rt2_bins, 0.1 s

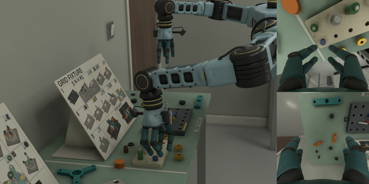R 497 -192 203, 0 0 -100, 0 100 0, 112, tips 19 -66 131, 19 66 131, -19 66 131, -19 -66 131. L 387 435 59, -13 5 -99, -39 -92 0, 27, tips 19 22 131, 19 -22 131, -19 -21 131, -19 21 131. Base. Camera 124 1513 596, 27 -91 -30, -96 -27 -5

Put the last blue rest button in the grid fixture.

0 128 128 128 128 128 128 0 128 128 128 128 128 128 128 128 128 128 128 128 128 128 122 128 128 128 193 128 128 128 128 128 128 128 128 128 128 128 128 128 128 128
